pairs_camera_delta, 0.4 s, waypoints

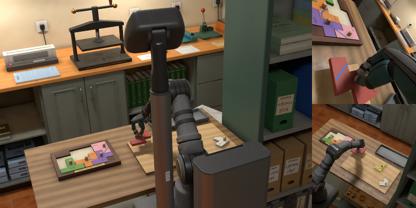R -79 137 1829, 5 90 44, -84 -20 50, 6, tips 13 28 104, 18 46 106, 3 48 105. Base. Camera 1851, -5 -90 -44

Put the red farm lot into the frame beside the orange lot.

position x=-157 y=+14 z=-23 rotation rx=-0.1 ry=-2.1 rz=-0.4 grip=-6 thumb thumb_x=+0 thumb_y=+5 thumb_z=-1 index index_x=+0 index_y=-2 index_z=-1 middle middle_x=+0 middle_y=-3 middle_z=-1
